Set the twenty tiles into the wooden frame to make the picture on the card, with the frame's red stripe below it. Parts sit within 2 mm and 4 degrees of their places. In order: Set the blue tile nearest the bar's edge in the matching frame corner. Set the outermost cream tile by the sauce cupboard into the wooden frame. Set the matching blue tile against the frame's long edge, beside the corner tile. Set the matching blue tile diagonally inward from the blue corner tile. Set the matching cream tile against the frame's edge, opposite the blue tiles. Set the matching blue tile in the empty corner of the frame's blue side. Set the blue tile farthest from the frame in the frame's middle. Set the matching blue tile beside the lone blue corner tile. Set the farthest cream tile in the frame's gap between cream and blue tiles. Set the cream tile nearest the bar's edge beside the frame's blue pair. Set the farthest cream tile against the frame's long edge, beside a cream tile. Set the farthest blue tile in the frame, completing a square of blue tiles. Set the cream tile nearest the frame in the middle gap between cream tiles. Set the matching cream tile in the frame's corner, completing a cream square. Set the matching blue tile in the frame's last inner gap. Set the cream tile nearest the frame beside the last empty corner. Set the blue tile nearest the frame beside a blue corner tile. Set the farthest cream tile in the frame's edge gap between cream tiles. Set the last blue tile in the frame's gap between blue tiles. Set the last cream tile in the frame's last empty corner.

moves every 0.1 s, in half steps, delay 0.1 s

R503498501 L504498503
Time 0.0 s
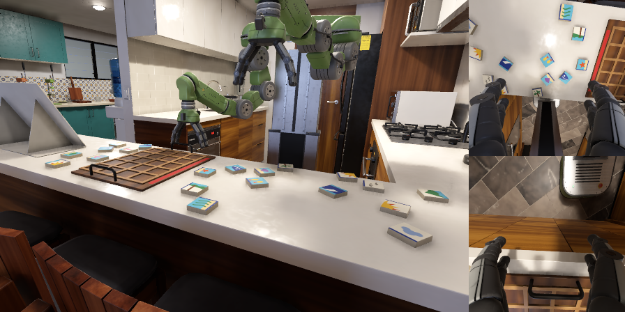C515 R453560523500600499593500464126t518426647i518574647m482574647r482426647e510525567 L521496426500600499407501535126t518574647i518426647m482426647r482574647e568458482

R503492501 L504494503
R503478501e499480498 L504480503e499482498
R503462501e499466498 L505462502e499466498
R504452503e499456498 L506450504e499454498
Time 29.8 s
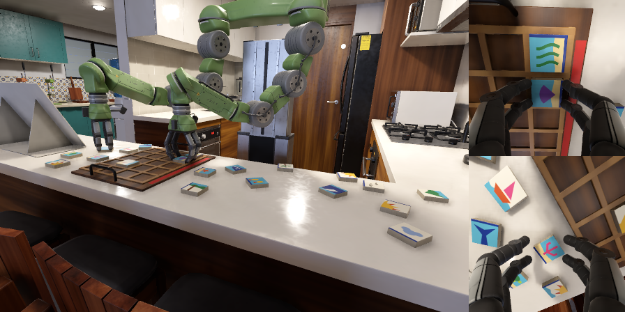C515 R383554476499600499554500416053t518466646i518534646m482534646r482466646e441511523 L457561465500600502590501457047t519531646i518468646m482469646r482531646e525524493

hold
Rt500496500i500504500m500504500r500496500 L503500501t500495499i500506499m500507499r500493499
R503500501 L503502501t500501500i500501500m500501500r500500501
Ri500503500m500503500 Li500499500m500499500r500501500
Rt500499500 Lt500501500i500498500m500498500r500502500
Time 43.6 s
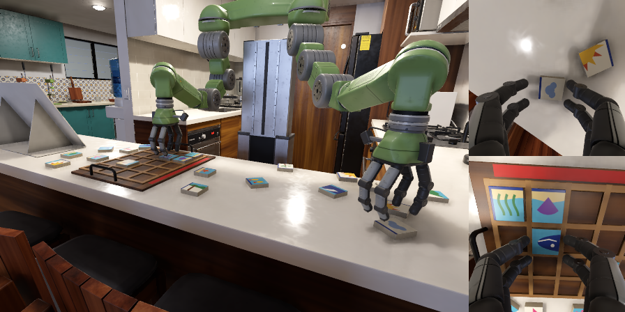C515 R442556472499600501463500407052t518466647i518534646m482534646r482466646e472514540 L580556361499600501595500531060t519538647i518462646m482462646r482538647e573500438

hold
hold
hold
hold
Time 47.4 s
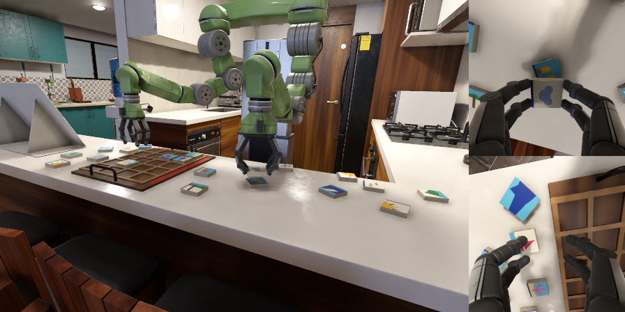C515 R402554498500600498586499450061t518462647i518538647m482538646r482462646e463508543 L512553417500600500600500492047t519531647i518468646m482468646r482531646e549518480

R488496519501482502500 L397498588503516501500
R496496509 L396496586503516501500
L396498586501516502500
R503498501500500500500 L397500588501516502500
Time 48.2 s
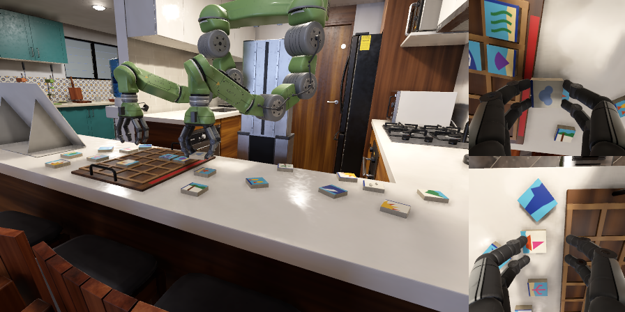C515 R400554501500600499590500457061t518462647i518538647m482538646r482462646e463509543 L469552451499600500595500470047t519531647i518468646m482468646r482531646e532518490

L398496587499516510500
L403496584499516510500
L420498572499514510500
L440498555499510510500
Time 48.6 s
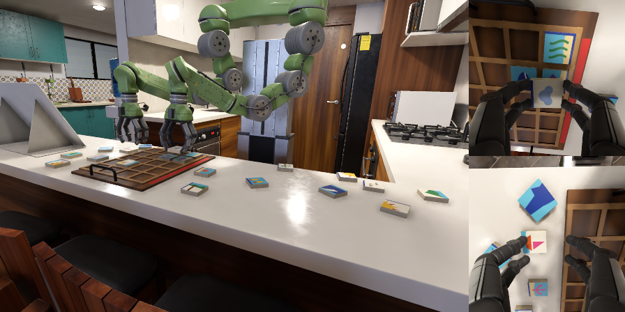C515 R400554501500600499590500457061t518462647i518538647m482538646r482462646e463509543 L449552468494600499592505460047t519531647i518468646m482468646r482531646e520518494

L466498532500506507500
L487496513
hold
hold
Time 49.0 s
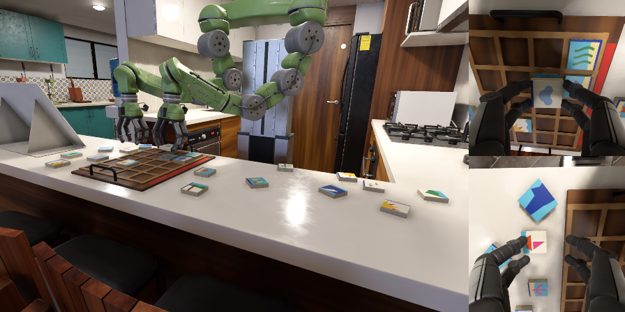C515 R400554501500600499590499457061t518462647i518538647m482538646r482462646e463508543 L444552472491600499590507458047t519531647i518468646m482468646r482531646e518518495

L503498501
hold
hold
hold
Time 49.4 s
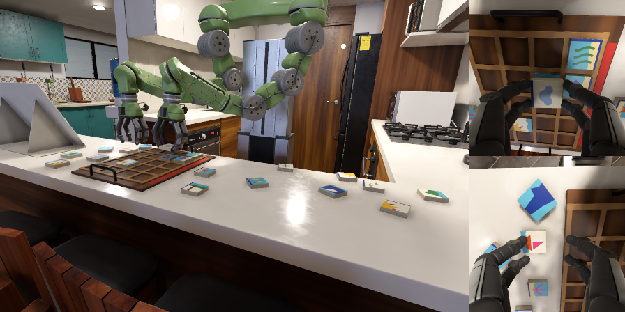C515 R400554501500600499590499457061t518462647i518538647m482538646r482462646e463508543 L444552472491600499590508458047t519531647i518468646m482468646r482531646e518518495

R505498501 L504498500
L508500498
hold
R504498500
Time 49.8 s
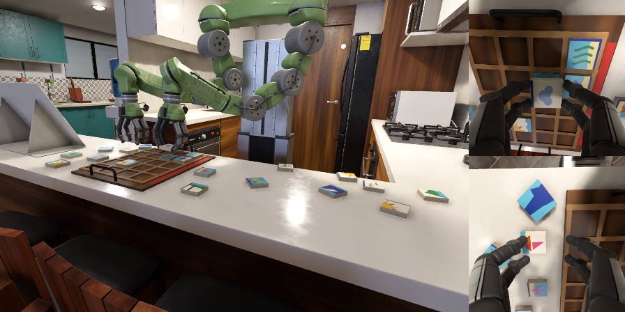C515 R401554501500600499590499457061t518462647i518538647m482538646r482462646e463509543 L445552471491600499590508458047t519531647i518468646m482468646r482531646e519519495

hold
R503498501
B500498500
B501491500
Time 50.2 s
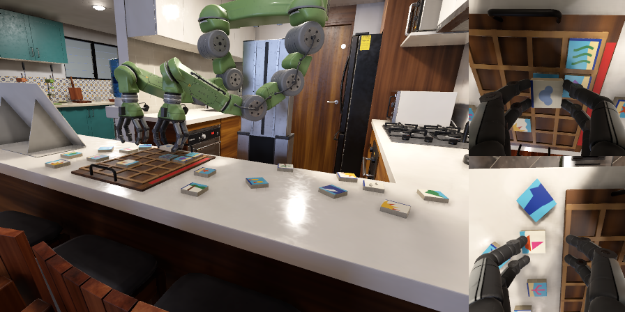C515 R401554501500600499590499457061t518462647i518538647m482538646r482462646e463509543 L444552472491600499590508458047t519531647i518468646m482468646r482531646e518519495

B501479500
B502466500
B502456500
B503451499
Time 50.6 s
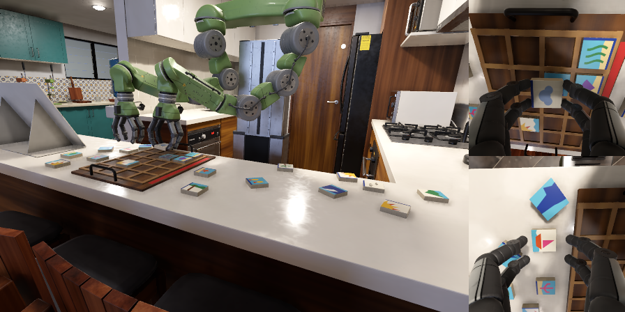C515 R391553505499600499590500457061t518462647i518538647m482538646r482462646e451509548 L434552476491600500590508458047t519531647i518468646m482468646r482531646e507518500

B502451499
B502456499
B502465500
B502478500
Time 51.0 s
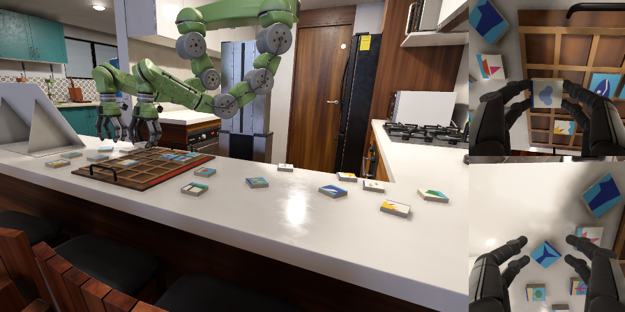C515 R371554513501600498590499457061t518462647i518538647m482538646r482462646e435508555 L415552484492600499590507457047t519531647i518468646m482468646r482531646e490519507

hold
L512496497
hold
hold
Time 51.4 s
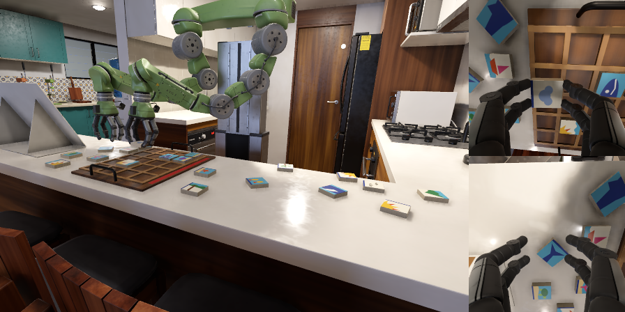C515 R372553513500600499590500457061t518462647i518538647m482538646r482462646e433508556 L415552484491600499590508458047t519531647i518468646m482468646r482531646e489519508

hold
hold
hold
hold
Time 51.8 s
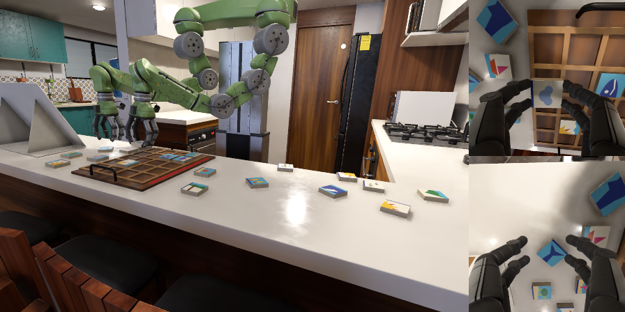C515 R370554514500600499590499457061t518462647i518538647m482538646r482462646e433509556 L414552485491600499590507457047t519531647i518468646m482468646r482531646e488518508

hold
hold
hold
hold
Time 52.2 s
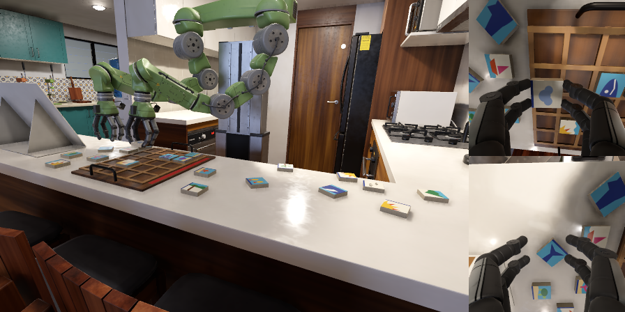C515 R371553513500600499590500457061t518462647i518538647m482538646r482462646e433509556 L415552484491600499590508458047t519531647i518468646m482468646r482531646e488519508

R499500503 L499502505
L499506505
L499510505499500503500
L500512504
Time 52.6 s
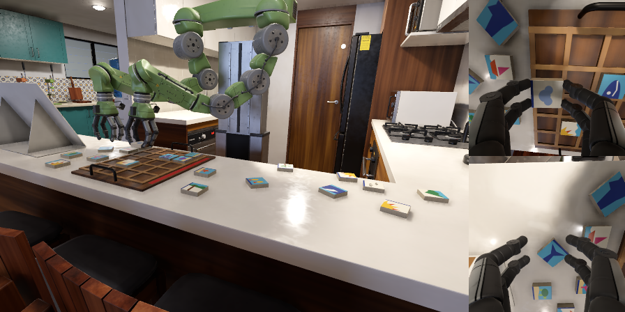C515 R370554514500600499590499457061t518462647i518538647m482538646r482462646e433509556 L414554485491600499590508457047t519531647i518468646m482468646r482531646e488519508

L503508505
L504504502500502500500
hold
hold
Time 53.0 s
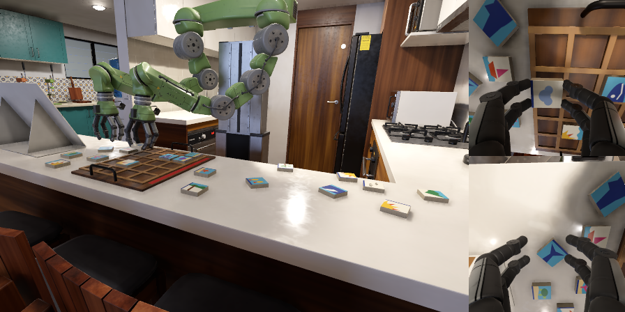C515 R371554513500600499590499457061t518462647i518538647m482538646r482462646e433509556 L414555485490600499590508457047t519531647i518468646m482468646r482531646e489520508

hold
L503506501501498497500
L504514500
L504516500502500499500
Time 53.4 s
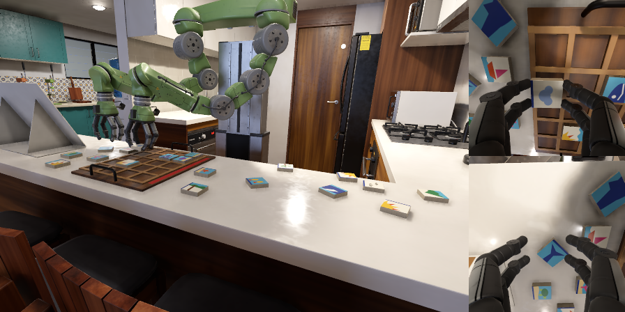C515 R370554513500600499590499457061t518462647i518538647m482538646r482462646e433509556 L413557485492600500590507457047t519531647i518468646m482468646r482531646e489520508

L504516500
L503512501
L504508500
L509504504
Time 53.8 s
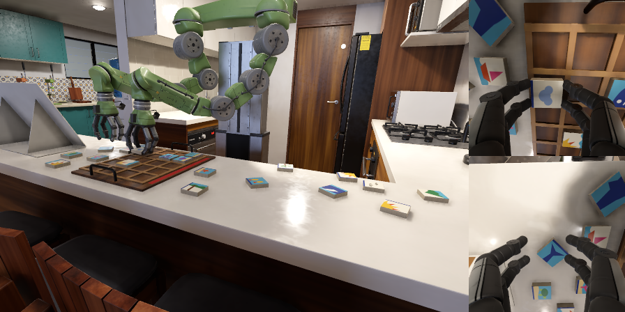C515 R370554513500600499590499457061t518462647i518538647m482538646r482462646e433509556 L414560485492600500590508457047t519531647i518468646m482468646r482531646e489521508

L513502506499500498500
L508502505501500490500
L500502500504500484500
L497502499503500486500
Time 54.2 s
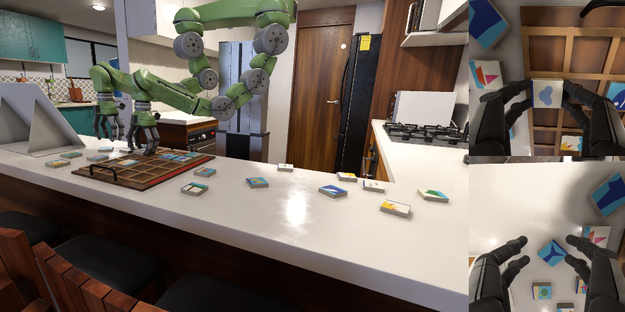C515 R371554514500600499590500457061t518462647i518538647m482538646r482462646e433509556 L415561486498600501590502457047t519531647i518468646m482468646r482531646e487519508

hold
hold
hold
Lt500494498i500510498m500510498r500490498
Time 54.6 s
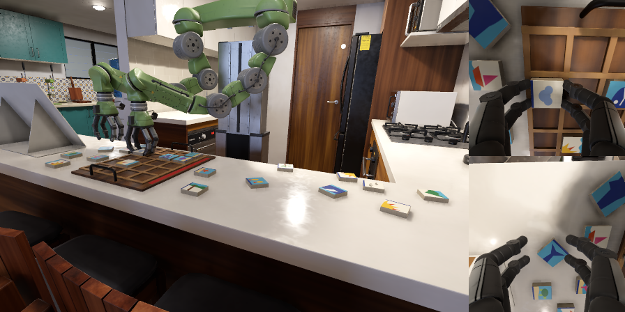C515 R370554513500600499590499457061t518462647i518538647m482538646r482462646e433509556 L414561486501600502590500457047t519531647i518468646m482468646r482531646e486518508

Lt500498500i500503500m500503500r500497500
Lt500501500i500499500m500499500r500501500
Lt500501500i500499500m500499500r500501500
L503500501t500502500i500498500m500498500r500502500
Lt500501500
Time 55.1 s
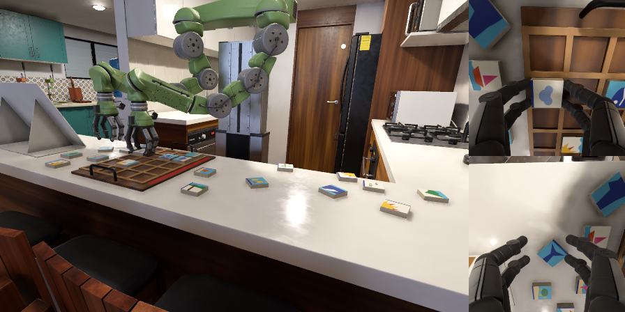C515 R370554513500600499590499457061t518462647i518538647m482538646r482462646e433509556 L414561486500600502590500457051t519533647i518466646m482467646r482533647e486518508

hold
Li500501500
Li500501500
R503500501 L503498501
L503496501m500499500
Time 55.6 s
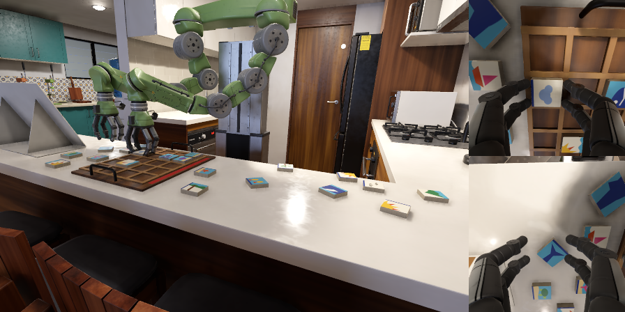C515 R370554513500600499590499457061t518462647i518538647m482538646r482462646e433509556 L415561486500600502590500457052t519534647i518466646m482466646r482534647e486518508

R510500494 L504490502
R523498484 L505484501m500500499
R548498464 L516474495500506500500m500501500
R571496443 L535468484500512500500t500501500i500499500
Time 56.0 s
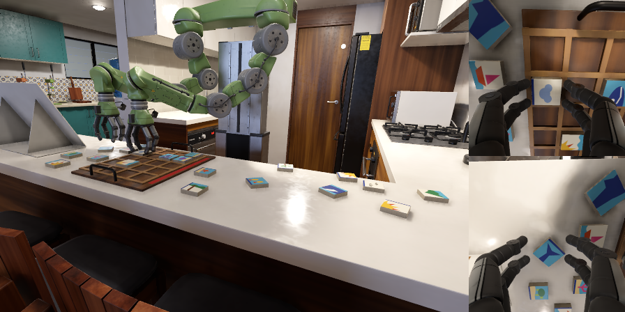C515 R375554510500600499590500457061t518462647i518538647m482538646r482462646e434509556 L415558485501600502590500456052t519534647i518466646m482466646r482534647e486517507

R587494431 L565478468501526502500m500500501
R595494429 L591490454500536500500
R598498427498500501500 L610498443500544500500
R598502427 L616498441500546500500
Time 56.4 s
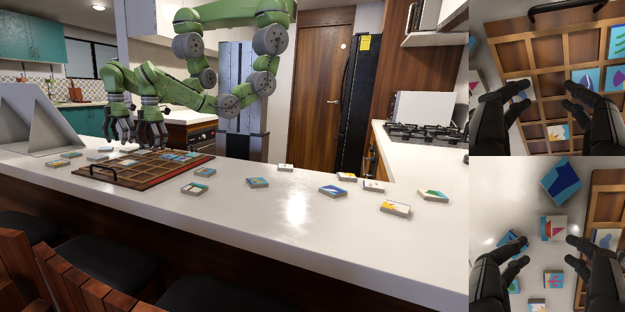C515 R393553495499600499590501457061t518462647i518538647m482538646r482462646e439511554 L432555477499600501577501437053t519535647i518465646m482466647r482534647e498519506

R596500428 L619498442499548498500
R596498428 L619496442499548498500
R598498431 L622496443499548498500
R601498432 L623498444499548498500
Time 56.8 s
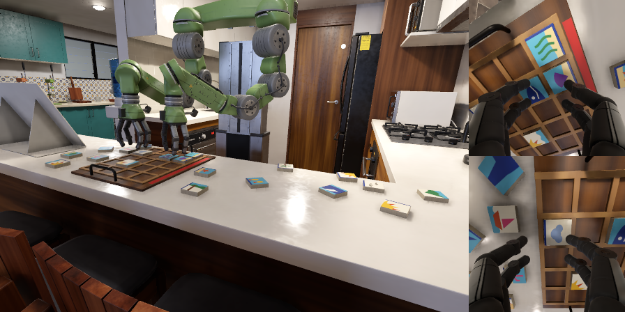C515 R413554480498600499590501457061t518462647i518538647m482538646r482462646e441513549 L456554465499600501552502415053t519535647i518465646m482466647r482534647e515519507

R604496432 L621500441498548497500
R604498432e516496453 L620502436498548497500
R603500435 L619502435499548498500
R603502438 L619502437499548498500
